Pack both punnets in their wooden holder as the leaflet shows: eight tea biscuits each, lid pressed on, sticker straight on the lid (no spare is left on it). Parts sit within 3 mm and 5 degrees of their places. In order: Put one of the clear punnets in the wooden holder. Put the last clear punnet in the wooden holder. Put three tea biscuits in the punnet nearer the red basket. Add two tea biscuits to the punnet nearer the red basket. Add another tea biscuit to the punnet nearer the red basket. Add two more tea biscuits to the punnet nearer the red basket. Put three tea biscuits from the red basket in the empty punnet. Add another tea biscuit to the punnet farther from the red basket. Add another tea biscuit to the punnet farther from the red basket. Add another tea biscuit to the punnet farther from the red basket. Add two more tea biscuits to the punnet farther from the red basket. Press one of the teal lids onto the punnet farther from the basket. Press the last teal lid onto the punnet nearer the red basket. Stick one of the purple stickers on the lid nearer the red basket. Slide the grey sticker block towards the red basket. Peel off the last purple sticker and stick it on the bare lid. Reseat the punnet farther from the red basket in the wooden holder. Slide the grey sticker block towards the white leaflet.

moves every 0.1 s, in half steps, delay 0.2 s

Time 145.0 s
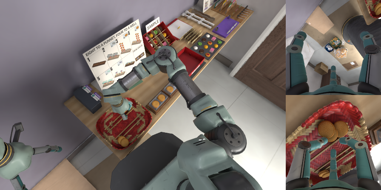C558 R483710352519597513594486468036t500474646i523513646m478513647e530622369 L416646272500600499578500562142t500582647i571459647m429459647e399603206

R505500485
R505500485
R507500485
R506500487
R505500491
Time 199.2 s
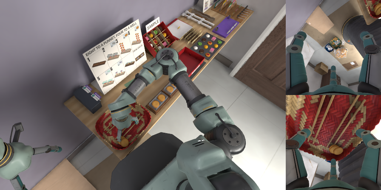C558 R482701326500600507576505435127t500428647i562536646m438536646e530626370 L416646272500600499578500562142t500582647i571459647m429459647e399604206

R496532492
R499528497
R501518498
hold
hold
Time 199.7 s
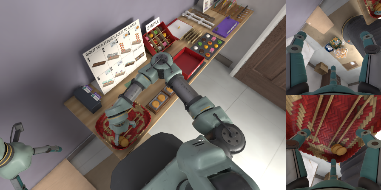C558 R479706324500600507576505435127t500428647i562536646m438536646e526630368 L416646272500600499578500562142t500582647i571459647m429459647e399604206

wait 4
R504502501
hold
hold
hold
R504504499
R504508499
R504514501
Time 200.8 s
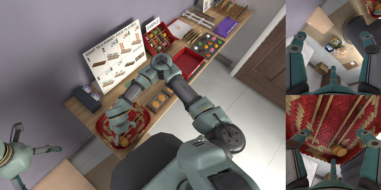C558 R479707324500600507576505435127t500428647i562536646m438536646e527631368 L416646272500600499578500562142t500582647i571459647m429459647e399604206

R502518501
R502520501
R503520499
R503518499
R504516499
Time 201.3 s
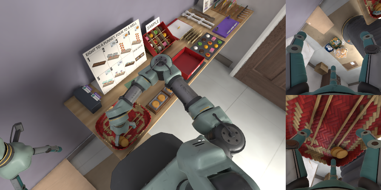C558 R479710324500600507576505435127t500428647i562536646m438536646e527632368 L416646272500600499578500562142t500582647i571459647m429459647e399604206

R506514502
R506512506
R510510509
R513506512
R517504514
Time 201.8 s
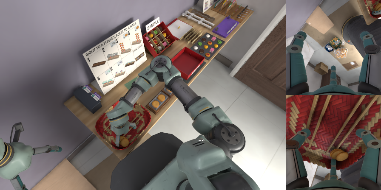C558 R480712324500600507576505435127t500428647i562536646m438536646e527634368 L416646272500600499578500562142t500582647i571459647m429459647e399604206

R518502516
R516500516
R516502516
R516502516
R518502516
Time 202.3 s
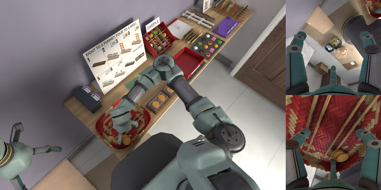C558 R482713327499600507576505435127t500428647i562536646m438536646e530634370 L416646272500600499578500562142t500582647i571459647m429459647e399604206

R518500516
R518500516
R518502516
R516502516
R515502513
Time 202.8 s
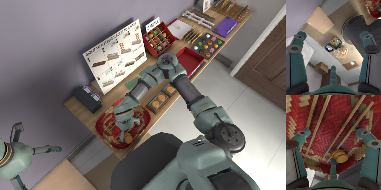C558 R485713331499600507576505435127t500428647i562536646m438536646e534634372 L416646272500600499578500562142t500582647i571459647m429459647e399604206

R512500510
hold
hold
hold
R502502501
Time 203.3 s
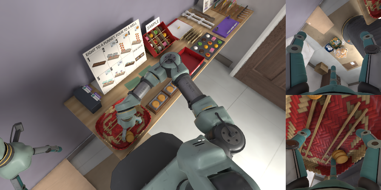C558 R487713333500600507576505435127t500428647i562536646m438536646e537633373 L416646272500600499578500562142t500582647i571459647m429459647e399604206

hold
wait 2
R504502501
R508502502
R511502506
R514500509
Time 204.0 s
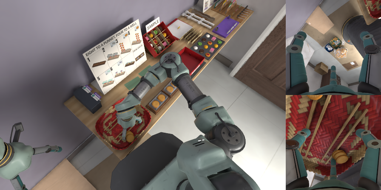C558 R487713333500600507576505435127t500428647i562536646m438536646e538633373 L416646272500600499578500562142t500582647i571459647m429459647e399604206

R515500511
R517500514
R517502514
R517502514
R515502511
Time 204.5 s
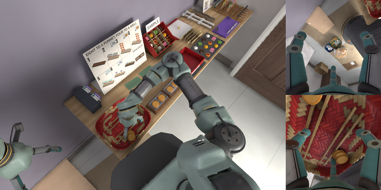C558 R489713335500600507576505435127t500428647i562536646m438536646e540633374 L416646272500600499578500562142t500582647i571459647m429459647e399604206

R512502508
hold
hold
hold
hold
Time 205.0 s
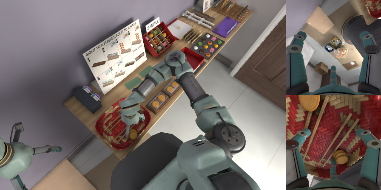C558 R491713337499600507576505435127t500428647i562536646m438536646e543633375 L416646272500600499578500562142t500582647i571459647m429459647e399604206

R503498499
R501494498
R497486495
R496480494
R496472492
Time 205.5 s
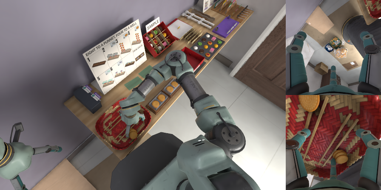C558 R491712337500600507576505435127t500428647i562536646m438536646e543632375 L416646272500600499578500562142t500582647i571459647m429459647e399604206

R499468491
R502472480501498504500e494474498
R506480468503498509500t500506500i495497500m504497500
R510490455505498512500t500514500i489494500m511494500
R512498449504500514500i489494500m511494500
